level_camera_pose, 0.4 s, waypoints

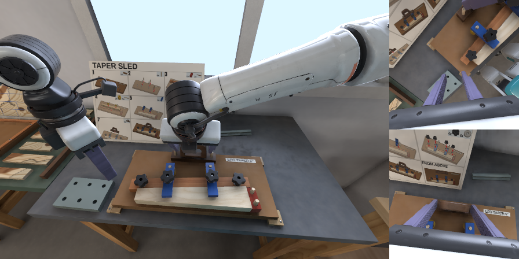R -4 359 306, 3 90 44, 100 0 -7, 97. L -229 328 212, 0 100 0, 74 0 -67, 44. Base. Camera 440, 0 67 74, 100 0 0
R499590326503590544600500493097 L443582303500600500574500433044 B500500500

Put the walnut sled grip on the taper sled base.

R499589326503590544600500493092 L443581303500600500576500435070
